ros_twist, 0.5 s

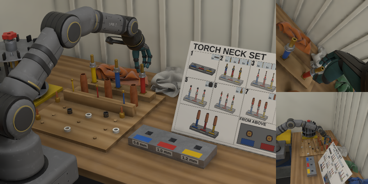R 686 -7 136, 0 0 -100, 100 -1 0, 34, tips 13 16 104, 18 62 105, 4 62 105. Base. Camera -610 -789 792, 76 47 -45, 51 -86 -5

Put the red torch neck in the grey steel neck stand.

twist: {linear: {x: -0.001, y: -0.001, z: -0.020}, angular: {x: 0.00, y: 0.00, z: 0.00}}
gripper: {position: 0.034}
thumb: {thumb_x: 0.000, thumb_y: 0.000, thumb_z: 0.000}
index: {index_x: 0.000, index_y: 0.000, index_z: 0.000}
middle: {middle_x: 0.000, middle_y: 0.000, middle_z: 0.000}
cmd_vel: {linear: {x: 0.000, y: 0.000}, angular: {z: 0.000}}
